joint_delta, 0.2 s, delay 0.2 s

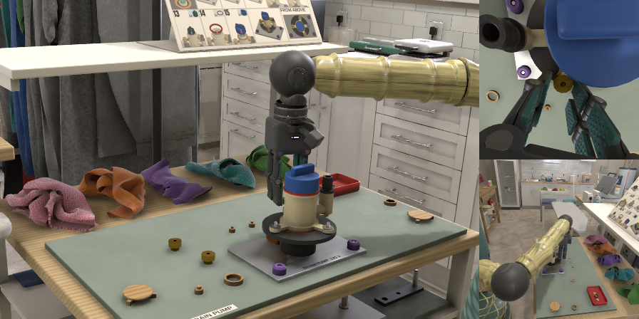R joints 123 54 72 109 -69 -92 -100, 676 -265 107, 0 0 -100, 47 88 0, 32. Torso joints 405. Camera -42 660 533, 64 -71 -30, -73 -68 3

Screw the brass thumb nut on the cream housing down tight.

R466493543498490484085500 T501
